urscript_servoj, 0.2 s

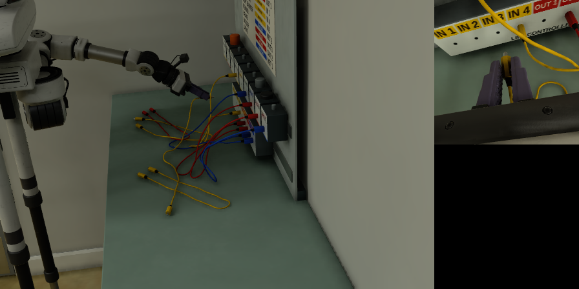R joints -103 105 97 120 105 25 -31, 726 279 127, 81 -4 -58, -4 -100 1, 13. Torso joints 604. Base. Camera 531 -1659 871, 10 90 -43, 99 -14 -6
servoj([-1.7947, 1.8400, 1.6945, 2.0999, 1.8299, 0.4289, -0.5374])
rq_move(225)
set_torso([0.604])
set_base([0.000, 0.000, 0.0000])

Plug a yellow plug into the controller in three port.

servoj([-1.6971, 1.7472, 1.7267, 2.0155, 2.0023, 0.4684, -0.6493])
rq_move(255)
set_base([0.000, 0.000, -0.0001])
